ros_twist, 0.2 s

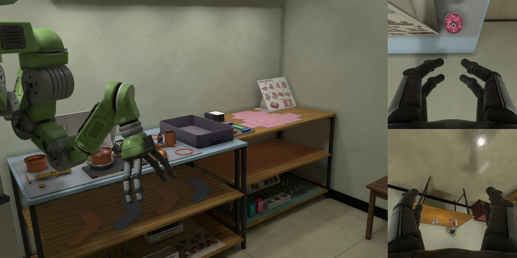R 104 -568 1069, 3 -34 -94, 100 8 0, 126, tips 18 -74 147, 18 74 147, -18 74 147, -18 -74 147. L 508 694 1058, 15 37 -92, -92 39 1, 32, tips 19 24 147, 18 -24 146, -18 -24 147, -18 24 147. Base. Camera -520 -1148 1454, 79 56 -26, 57 -82 -4

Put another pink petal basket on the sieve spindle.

right_twist: {linear: {x: 0.000, y: 0.000, z: 0.000}, angular: {x: 0.00, y: 0.00, z: 0.00}}
right_gripper: {position: 0.126}
right_thumb: {thumb_x: 0.000, thumb_y: 0.000, thumb_z: 0.000}
right_index: {index_x: 0.000, index_y: 0.000, index_z: 0.000}
right_middle: {middle_x: 0.000, middle_y: 0.000, middle_z: 0.000}
right_ring: {ring_x: 0.000, ring_y: 0.000, ring_z: 0.000}
left_twist: {linear: {x: -0.009, y: 0.036, z: -0.275}, angular: {x: 0.01, y: -0.02, z: 0.07}}
left_gripper: {position: 0.033}
left_thumb: {thumb_x: 0.000, thumb_y: 0.000, thumb_z: 0.000}
left_index: {index_x: 0.000, index_y: 0.000, index_z: 0.000}
left_middle: {middle_x: 0.000, middle_y: 0.000, middle_z: 0.000}
left_ring: {ring_x: 0.000, ring_y: 0.000, ring_z: 0.000}
cmd_vel: {linear: {x: 0.000, y: 0.000}, angular: {z: 0.00}}
